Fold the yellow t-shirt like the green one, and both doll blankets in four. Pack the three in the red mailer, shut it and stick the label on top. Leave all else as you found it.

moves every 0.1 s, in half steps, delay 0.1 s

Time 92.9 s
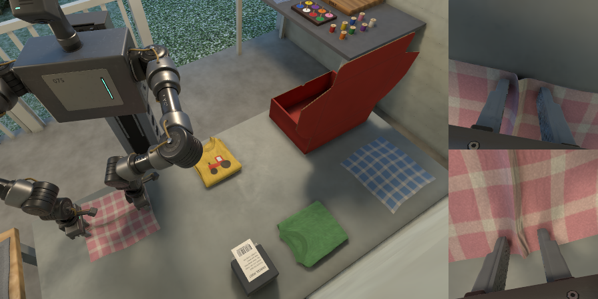C555 R350751327500600500544500410032e301646334 L403750353500600500544499410033e457653354

hold
R500504500500500500494 L500506500500500502494
hold
R500506500
hold
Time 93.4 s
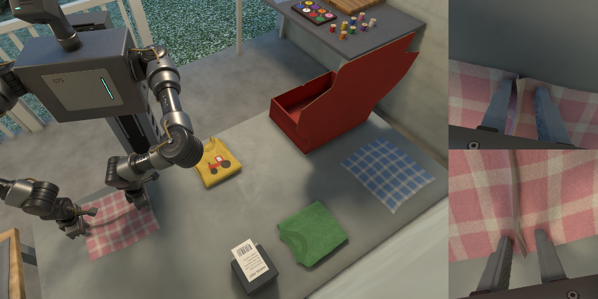C555 R350751327500600500544500410026e301646334 L403750353500600500544500410027e458653354

R500506500500500500495 L500506502502500500494
hold
hold
L500508500500500500500
R500504498500500500494 L500506500500500500495
hold
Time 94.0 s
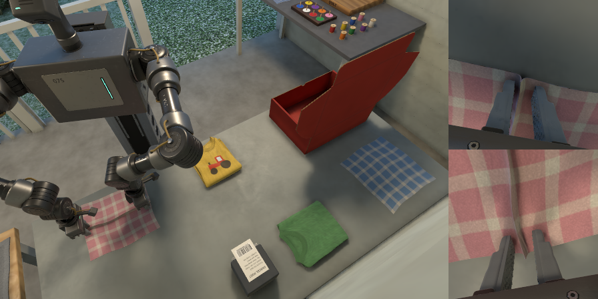C555 R350751327500600500544500410021e301646334 L403750353500600500544500410021e457653354

R500506498
hold
R500506498500500500494 L500506500500500500494
hold
hold
hold
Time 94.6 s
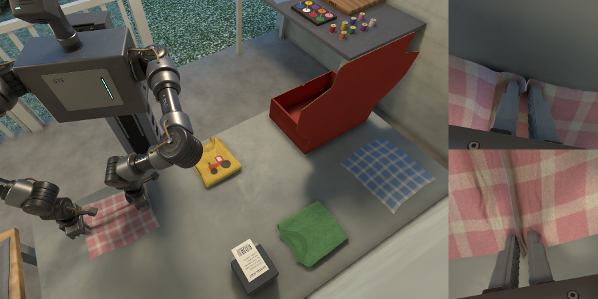C555 R350751327500600500544500410010e301646334 L403750353500600499545499410012e457653354

R498504500500500500497 L500508502502500500495
hold
R500506498 L502506500
hold
R500506498500500500495
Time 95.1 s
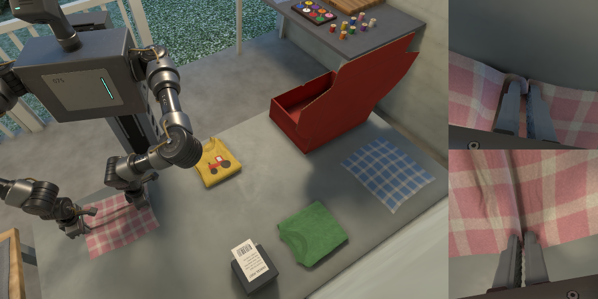C555 R350751328500600500544500410006e301646334 L403750353500600500545500410009e457653354

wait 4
R500504498
hold
R500506498
hold
hold
hold
L500508502
hold
hold
L502506500
hold
hold
hold
R500504498
hold
R500506498 L500508502
hold
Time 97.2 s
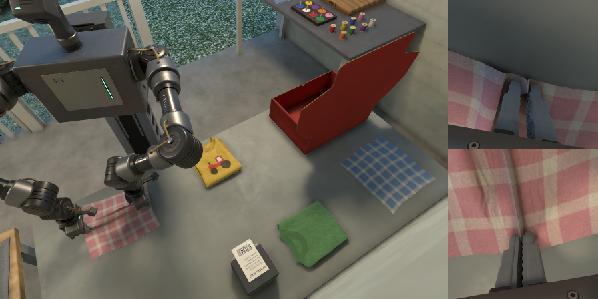C555 R350751328500600500544500410002e300646334 L403750353500600500545500411009e457653354

L500506502
hold
hold
hold
L502508500
hold
hold
L500506500
hold
hold
hold
hold
R500504498
hold
R500506498
hold
hold
hold
hold
L502508501
hold
L502506500
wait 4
R500504498
L500508502
R500506498
hold
L502506500
hold
hold
hold
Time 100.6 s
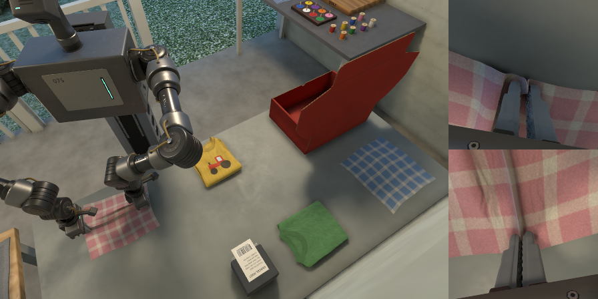C555 R350751328500600500544500410002e300646334 L403750353500600500545500410009e457654354

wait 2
R498496499 L499498502
R496484499 L497486503
R492466500502498500500 L491468504
R488454501502496500500 L487456507500498500500
R484450502500496500500 L482452510498496500495
R484454502500496500500 L479454509
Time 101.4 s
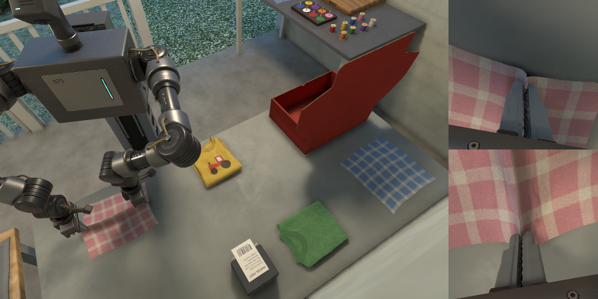C555 R348744327500600500546500411002e298642334 L401744354500600500545500411004e456650354

R484458502500496502500 L479458509500496500500e480454494
R484460500500494502500e484464504 L478460509502494500500e472442494
R482460500500492500500e481462506 L475460514502492500500e470446493
R478460501500490500500 L471460517500492500500
R476464503502490500500 L467464518500490500500
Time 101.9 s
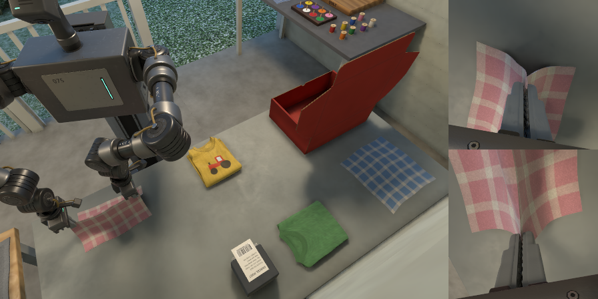C555 R344733328500600500550500413002e293632335 L396733357500600500550500413002e451638352

R477462499500490500500 L465462516500490500500
R475466500500490500500 L463464519500490500500
R474468502500490500500 L462468521500490500500
R474472502500490500500 L460472522502488500500
R474476502500488502500 L459476520502490500500
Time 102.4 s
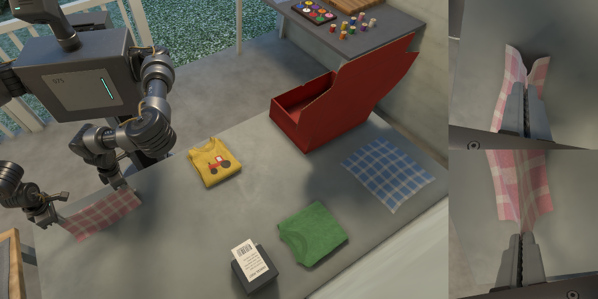C555 R338724328500600500557500418002e286625337 L387725362500600499557500418002e442632352

R473482500500488502500 L459482520500490500500
R474486502502490500500 L459488520500490500500e456486498
R472490502500490500500 L457490520500488502500e448476504
R470492503500488500500 L456490521500488502500e448468506
R470494503500488500500 L454492521500488500500e448476504
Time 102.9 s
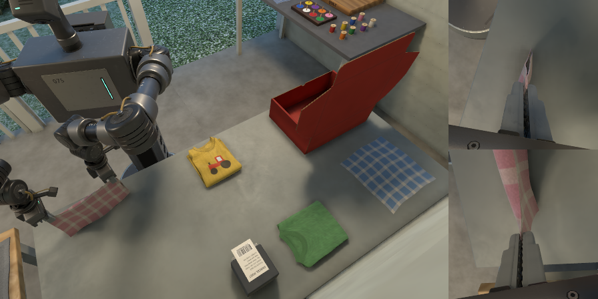C555 R331720328500600500565500424002e279622339 L376721367500600500565500424002e431627351

R472494502500488500500 L456494521500488500500e448490504
R476496502500490500500 L463498517500490500500e456496504
R482498502500492500500 L472500513500494500500e468498503
R490500502 L485500508500496500500e482500502
L495498503e496502499
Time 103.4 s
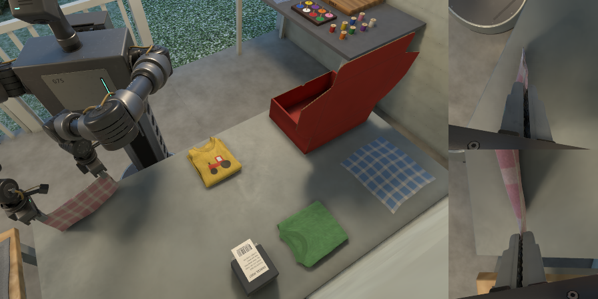C555 R325719329500600500571500430002e273620341 L367720371500600500570500429002e419624352

hold
hold
hold
hold
hold
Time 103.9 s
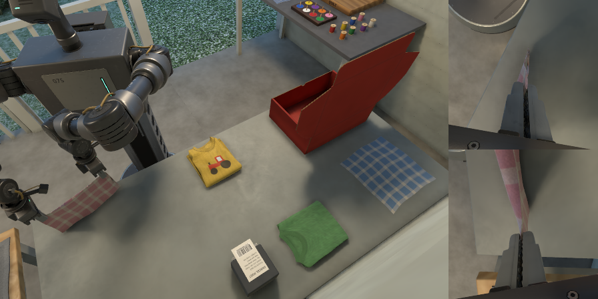C555 R325720329500600500571500430002e272620341 L367720371500600500571500429002e419624352

hold
hold
R505504495500500502500 L505506495502500501500
R512510489 L510512489503500503500
R521518483503500503500 L518518481505500505500
R526524478503500503500 L525522476506500507500
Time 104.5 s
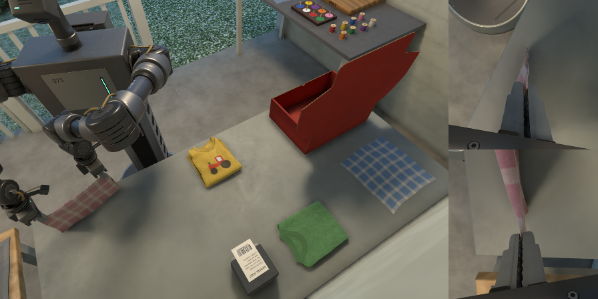C555 R325720328499600501571501429002e274621340 L367721370499600501571501429002e421625352

R527526475503500503500 L527526473508498508500
R527528475503500503500 L527528473508498508500
R525526476503500503500 L525526476508500508500
R524528478505500505500 L525526476508500508500
R523526476505500505500 L525528476508500508500
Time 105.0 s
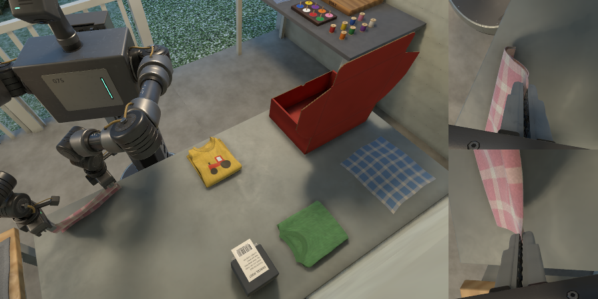C555 R332727322496600504571505429002e285626337 L373727364493599507570510430002e434633350

R525528476505500505500 L525530476508500508500
R525528476503500505500 L524530478509500510500
R524530478503500505500 L524528478509500510500
R523528476503500505500e557520497 L523528476509500510500
R523528476505500503500 L525528476508500508500
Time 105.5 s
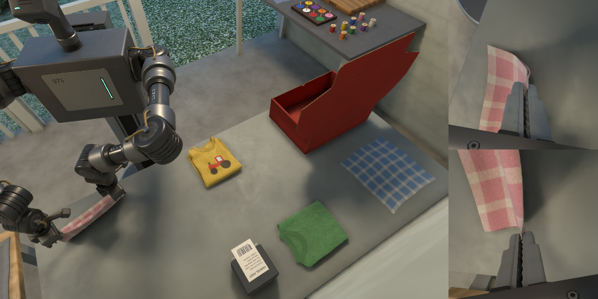C555 R338734316492599508570512430002e297633335 L379734358485598515569521431002e446641351

R523528476505498503500 L523528476508498508500
R523528476503498505500 L524528478508498508500e530520505
R524528478503500505500 L523528476509500510500
R525528476503500505500e556548503 L523528476509500510500
R524528478505500505500 L526528478509500510500
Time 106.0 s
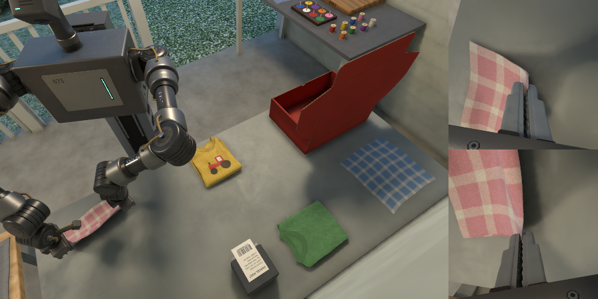C555 R344741310488599512570517431002e311639335 L385741352478595522567531433002e454647353

R524528478505500505500 L524528478508500508500
R518524481503500505500 L520524481508500506500
R515516486 L515516486505500505500
R506508492 L507508494
R501502498500500500500
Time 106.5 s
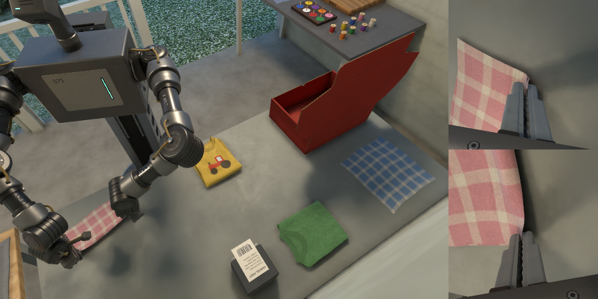C555 R349747305484597516569522431002e325650338 L391747347471592528565540435002e458652354

hold
L500500500
hold
R500500500500500500514 L502500500500500498514
R502498500498500499505 L500498498495500497505
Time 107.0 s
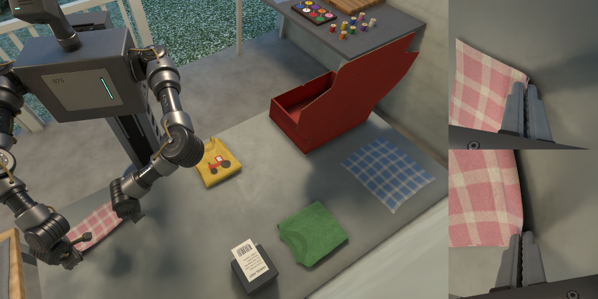C555 R349748305484597516569522431002e326650338 L391748347471591528565540435002e458653355

R501498498495500495514 L501496498492500492514
R503498495492500494500 L505496495487500487500
R504500493492500492522 L506498492484500483511
R510500491491500490500 L508500492484500483500
R512500489491500490512 L512500489484500483509
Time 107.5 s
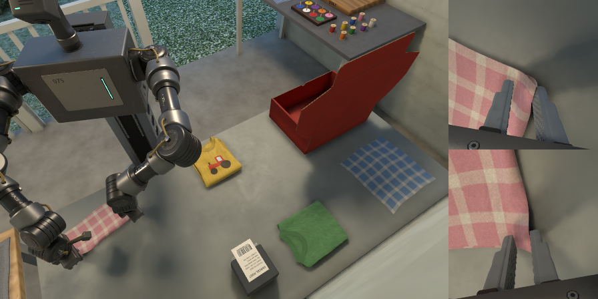C555 R350748304488599511570517430024e321649337 L392747346479596521567530432027e456650354

R515498486491500490500 L513502487484500483500
R519500483489500490500 L517502484481500480500
R523502476487500489500 L522504479478500476500
R522496479489500490500 L520494479481500480500
R513480487494500493500 L513480487489500488500
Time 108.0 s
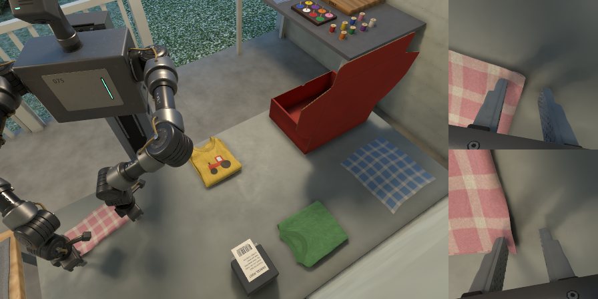C555 R354748300497600503571504429036e317648335 L396748342495600505571507430036e450646352

R507464494 L509466494e498464500
R503456497 L504458499
R500460502500504500504 L501460498500504502505
R499472504501514498500 L500470498499514502500
R496482509501522498503 L501480494499522502500
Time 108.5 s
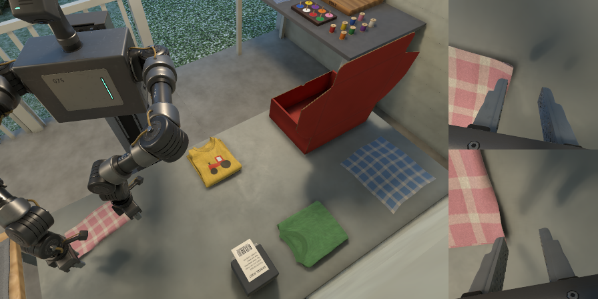C555 R356740298500600500570500429036e315643335 L398740340499600500570501429041e449639352

R493484516501524498500 L498484490499526502500
R491484523501524496500 L497484488499526504500
R486484530501526496500 L497484488499524504500
R483486535501526498503 L495486489499524504504
R484486539501526498500 L495486487499526502500
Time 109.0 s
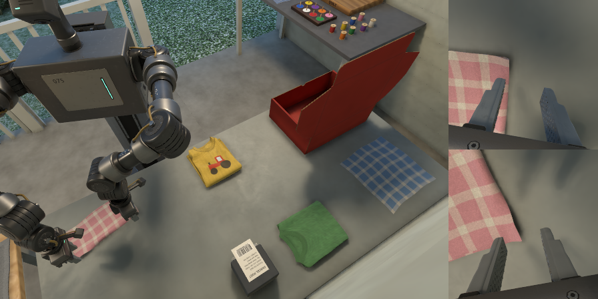C555 R354736302503600501554499416039e306641334 L398736338497600499554501416041e451635353

R483488541503524497504 L494488485499526502503
R479490544503524495500 L494490483499526502500
R478492546503526495500e453494503 L492490483499526504500
R478492546501526498500e453494503 L490490484499526504500e490484500
R480492546501524498504 L489490486499524502503e492484500
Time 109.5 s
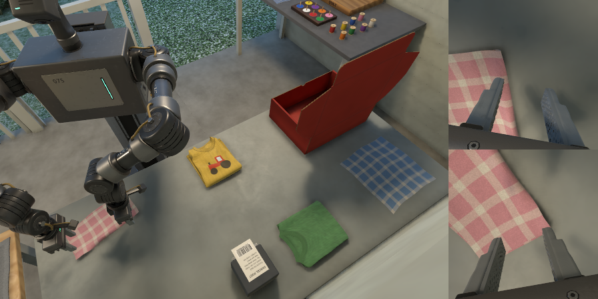C555 R350733313506600501534499406043e294640334 L396733334494600500534502406044e450633353

R482492545501524498500 L489492486499524502500e487488499
R483494543503526497500 L488494484499526502505e489496498
R483496541503526497500 L488496484497526505500e494496499
R486498538503526495503 L487498487497526505500
R490498535501526496500 L485498489499526504500
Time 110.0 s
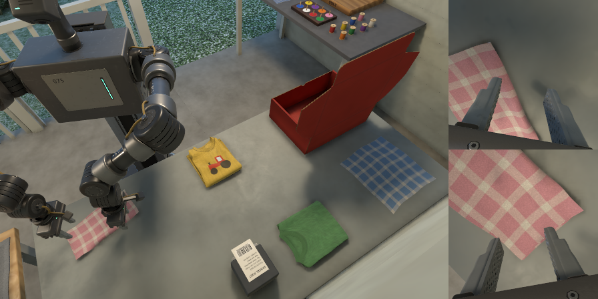C555 R345731323509600501513500401047e284640335 L393731330491600500513501401049e448630353

R493498530501528496500 L482498492500528502500
R496498528499534496500 L479498490501534504500
R501502529499538496500 L476500493501538506504
R505502530499540496500 L473502492501540506500
R509502531499540494500 L470502493501540506500
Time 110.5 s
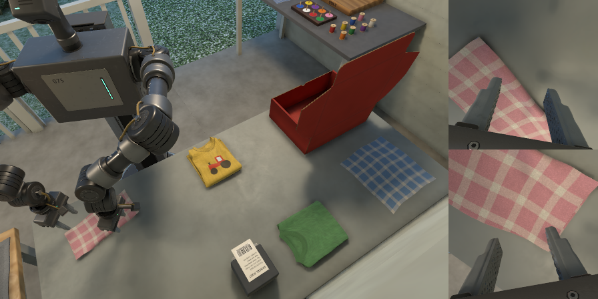C555 R343731331512599498486499401050e278642336 L388731328488599503485501401049e444630352

R511502530499540494500 L466502494501540506500
R513504530499540494500 L462504495501540506504
R517506531497540497500e525506494 L460506495501540506497
R522506532497540497500e532504495 L458506495501540506500e470502497
R524506531499540494500e536504494 L456506496501540506500e446502498
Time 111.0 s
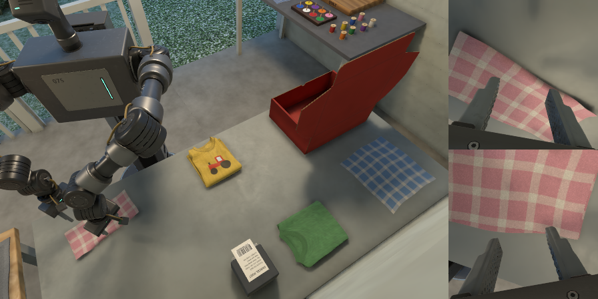C555 R346732339515599491453499412050e279645336 L380732326486599510452502412053e435631351

R521508528499536494500e536498494 L462508496501536504500
R515504521499528496500e538482495 L468504495500528502500
R509504514500518498500e530480497 L479504497500518502500
L492502500500508502500
R502500501500502500500
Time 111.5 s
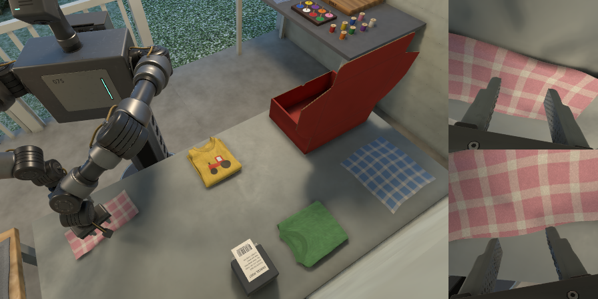C555 R351733345515598486430500428050e288643334 L371734325486598515430501428050e423632350

L500498500
hold
hold
hold
R506506499500502498500 L500508502500502500500
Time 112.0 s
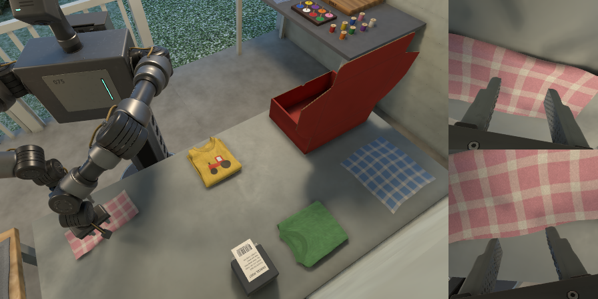C555 R351734345515598486430500429050e289643334 L371733325486598515429500429050e423632351

R510514498500504498500 L500516502500502502500
R514524497498506499500 L499526502502504501500
R516532496498506499500 L500532502503506503500
R516536496497506497500 L499538504503506503500e499542496
R510538498497506497500 L501538504503506503500
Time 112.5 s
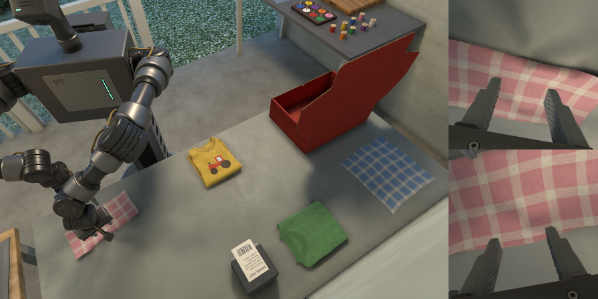C555 R354739344516597484427500432050e291647334 L371739326485597517427500432050e423636350

R506538499 L500538502
R502538501498502500500 L500538502
R500530500 L500532500
R500522500 L500524502
R500512500 L500512500
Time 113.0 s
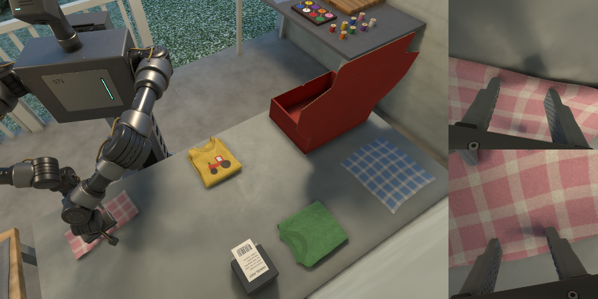C555 R355747344516597482425500433050e293655334 L371748326484597518426500433050e422645349

hold
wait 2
R500500500 L500500500
R500502500 L500504500
R500504500 L499506502
R502506500 L499508502
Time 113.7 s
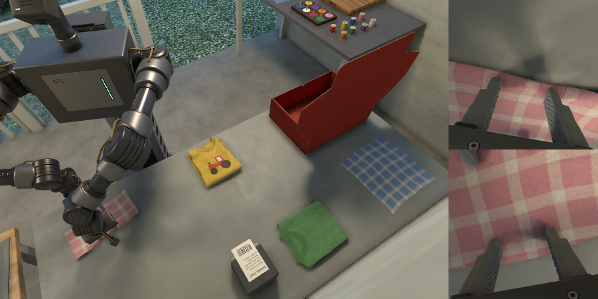C555 R355749344516597482425500433050e292657334 L371749326484597518426500433050e422646349

R502506500 L499508502
R502504500 L499508502
R500504500 L499508502
R500506498
hold
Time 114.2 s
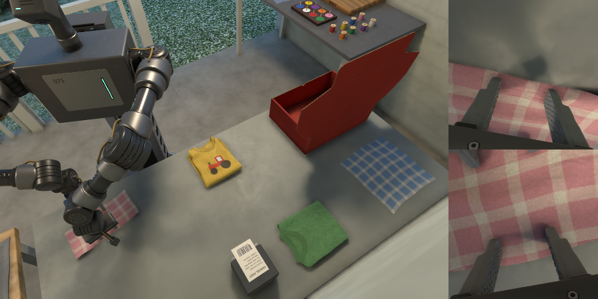C555 R355750344516597482425500433050e293658334 L370750326484597518426500433050e421647349

hold
R501506498500500500493 L499508502500502500494
hold
R500504500
L500506500
R500506498500500500496 L500506500500500502495
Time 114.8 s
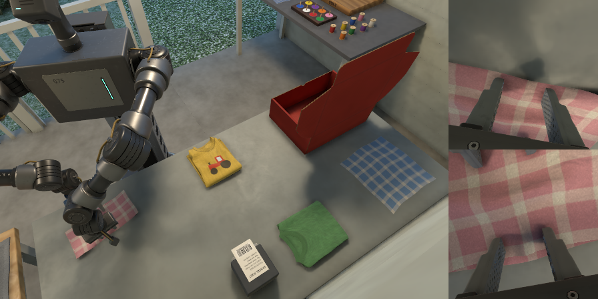C555 R355750344516597482425500433043e292658334 L370750326484597518425500434044e421647349

L500508500
R500506500500500500494 L500508500500500500494
hold
R498506499502500500495 L500508500502500500495
hold
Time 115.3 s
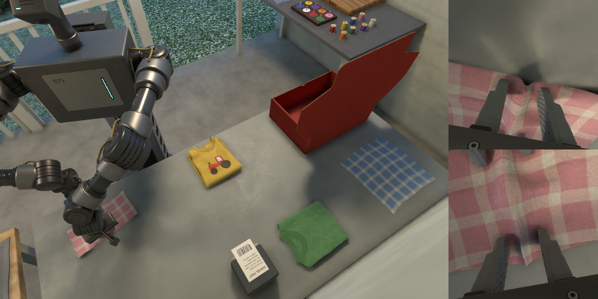C555 R355750344516597481425500433029e292658335 L370750326484597518425500434029e421647349

R500506498500500500495 L500506500500500500495
hold
R500506500500500500495 L500508500500500500494
hold
R498506500500500500494 L500508500500500500495
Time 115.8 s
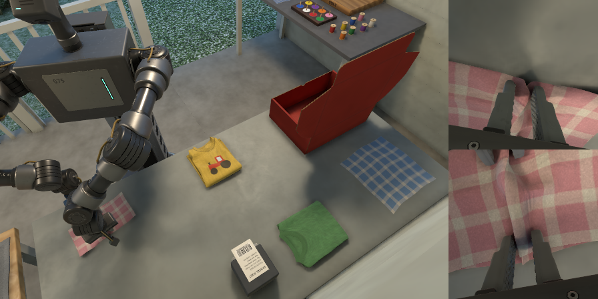C555 R355750344517597482425500433019e292658335 L370750326484597518425500434019e421647349

hold
R498506500502500501495 L500508500500500500495
hold
R500506498500500500496 L500506500500500500495
hold
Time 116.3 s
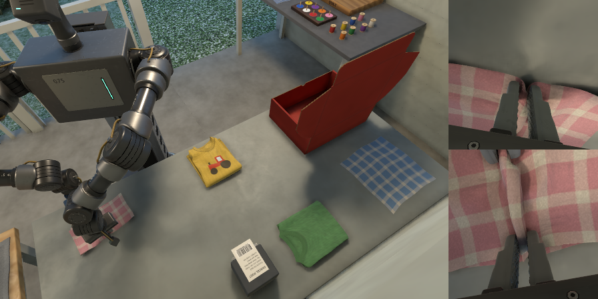C555 R355750344516597482425500433010e292658335 L370750326484597518425500434007e421647349

R500506500500500500495 L500508500
R500506500500500500495
hold
R498506500
R498506500502500501500
hold
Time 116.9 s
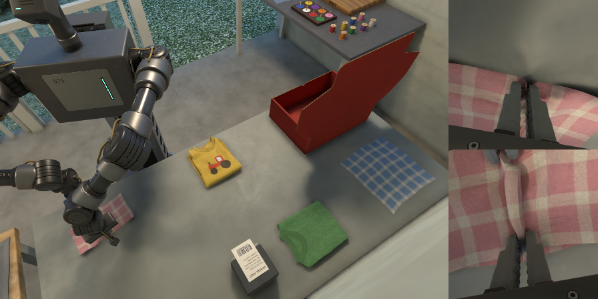C555 R355750344517597481425500434009e292658335 L370750326484597518425500434007e421647349

hold
hold
L500506500
hold
L500508500
R500508500500500500500
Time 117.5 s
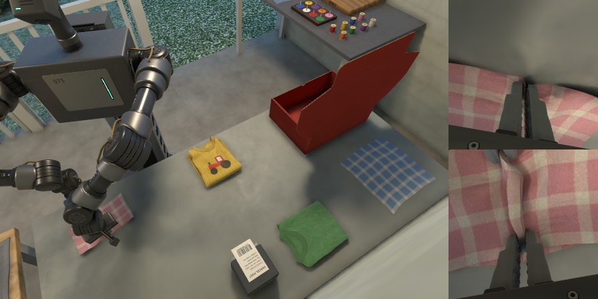C555 R355750344516597482425500434009e292658335 L370750326484597518425500434005e421647349

hold
R498506500
hold
hold
hold
hold
hold
hold
hold
L500506500
hold
L500508500
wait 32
R498494499 L500494500502498500500
R497480497502498500500 L502480500502496500500
R497460497502494500500 L502460500500494500495
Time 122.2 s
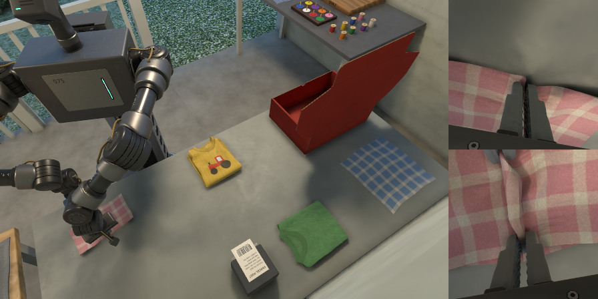C555 R355749343516597482425500434008e292658334 L370749326484597518426500433004e421647349

R497446497500492502500 L502446501500494500500
R498440500500492502500 L503440503500492500500
R500444502500492502500 L503442505500490500500
R499446504500486500500 L504444509500486500500
R500446510500482500500 L508446517502482500500
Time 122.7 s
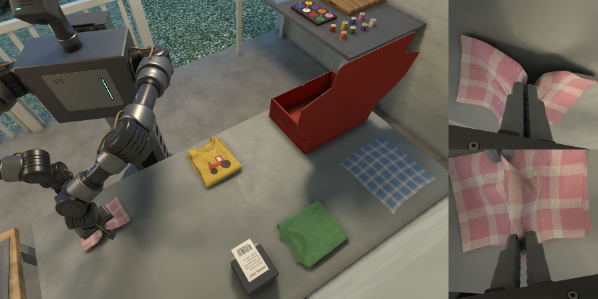C555 R354736343517597483430500429008e290648334 L371736327483597517431500428003e426638350

R502444516500478500500e497450503 L511444528502478500500
R503446522500478500500e501450504 L513446538500478500500
R504452528500478500500 L514450544500478500500
R503460530500478500500 L517460547502478500500e548470511
R502472528502478500500 L515470546502478500500
